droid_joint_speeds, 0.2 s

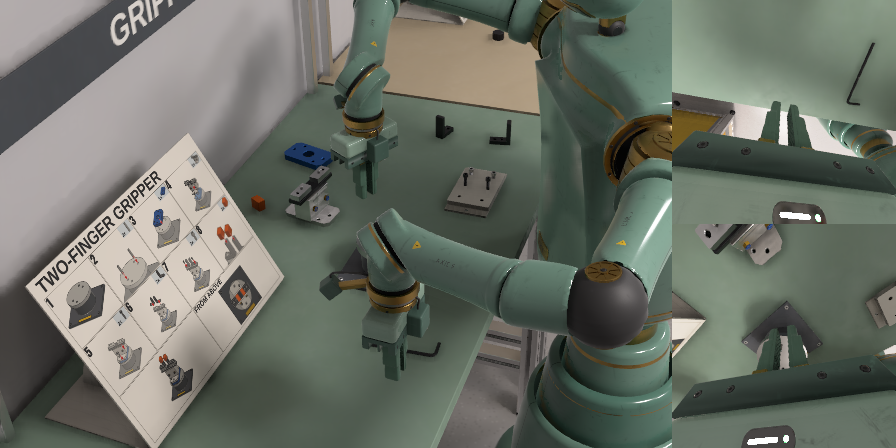R joints 111 34 -107 113 -112 92 -75, 436 -127 967, 1 -1 -100, -83 -56 0, 12. L joints 109 63 -106 114 122 -98 51, 442 311 960, 0 0 -100, -49 -87 0, 12. Torso joints 308. Base. Camera 552 1313 1923, -3 -81 -58, -100 8 -6

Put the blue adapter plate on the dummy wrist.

[0.14, 0.67, -0.23, 0.00, 0.01, -0.06, -0.86, 0.53, 0.00, 0.00, 0.00, 0.00, 0.00, 0.00, 0.00, 0.89, 0.000, 0.000, 0.000, 0.00]
